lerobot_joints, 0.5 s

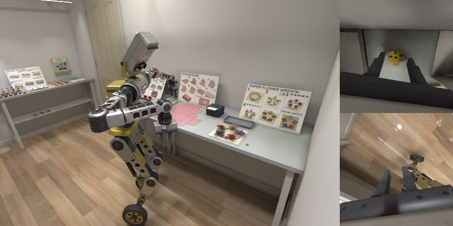R joints 75 92 -72 126 -88 92 -75, 309 -374 153, 0 0 -100, -94 -34 0, 28. L joints 93 93 -125 44 115 -60 -8, 218 769 27, 10 10 -99, 72 -70 0, 52. Torso joints 392. Base. Camera 451 -1151 672, -14 90 -40, 99 13 -4
{"right_j1.pos": 74.9, "right_j2.pos": 91.8, "right_j3.pos": -71.8, "right_j4.pos": 126.3, "right_j5.pos": -87.9, "right_j6.pos": 92.4, "right_j7.pos": -75.3, "right_grip.pos": 25, "left_j1.pos": 92.5, "left_j2.pos": 93.0, "left_j3.pos": -125.0, "left_j4.pos": 44.3, "left_j5.pos": 115.4, "left_j6.pos": -59.9, "left_j7.pos": -8.1, "left_grip.pos": 47, "t1.pos": 392.5, "forward.pos": 0.0, "left.pos": 0.0, "turn_left.pos": 0.0}

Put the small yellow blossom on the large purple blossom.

{"right_j1.pos": 74.9, "right_j2.pos": 91.9, "right_j3.pos": -71.8, "right_j4.pos": 126.3, "right_j5.pos": -87.9, "right_j6.pos": 92.4, "right_j7.pos": -75.3, "right_grip.pos": 25, "left_j1.pos": 90.6, "left_j2.pos": 91.4, "left_j3.pos": -127.8, "left_j4.pos": 42.7, "left_j5.pos": 120.4, "left_j6.pos": -57.8, "left_j7.pos": -9.9, "left_grip.pos": 47, "t1.pos": 392.5, "forward.pos": 0.0, "left.pos": 0.0, "turn_left.pos": 0.0}
